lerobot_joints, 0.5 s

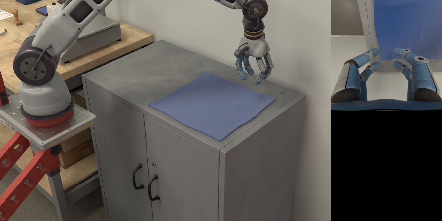R joints 42 43 77 6 56 -136, 777 -440 1028, 12 1 -99, -3 100 0, 33, tips 18 -25 147, 18 23 147, -18 23 147, -18 -23 147. Torso joints 466. Base. Camera -314 -1191 1748, 57 62 -54, 71 -70 -5
{"j1.pos": 41.8, "j2.pos": 42.6, "j3.pos": 77.2, "j4.pos": 5.7, "j5.pos": 55.6, "j6.pos": -136.5, "grip.pos": 26, "thumb_x.pos": 18.4, "thumb_y.pos": -25.4, "thumb_z.pos": 146.7, "index_x.pos": 18.4, "index_y.pos": 23.4, "index_z.pos": 146.8, "middle_x.pos": -18.4, "middle_y.pos": 23.4, "middle_z.pos": 146.8, "ring_x.pos": -18.4, "ring_y.pos": -23.4, "ring_z.pos": 146.8, "t1.pos": 465.7, "forward.pos": 0.0, "left.pos": 0.0, "turn_left.pos": 0.0}

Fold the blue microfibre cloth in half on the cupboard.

{"j1.pos": 37.4, "j2.pos": 54.5, "j3.pos": 62.3, "j4.pos": 5.8, "j5.pos": 57.0, "j6.pos": -131.9, "grip.pos": 26, "thumb_x.pos": 18.4, "thumb_y.pos": -25.4, "thumb_z.pos": 146.6, "index_x.pos": 18.4, "index_y.pos": 24.0, "index_z.pos": 147.1, "middle_x.pos": -18.4, "middle_y.pos": 24.0, "middle_z.pos": 147.1, "ring_x.pos": -18.4, "ring_y.pos": -24.0, "ring_z.pos": 147.1, "t1.pos": 465.7, "forward.pos": 0.0, "left.pos": 0.1, "turn_left.pos": 0.0}
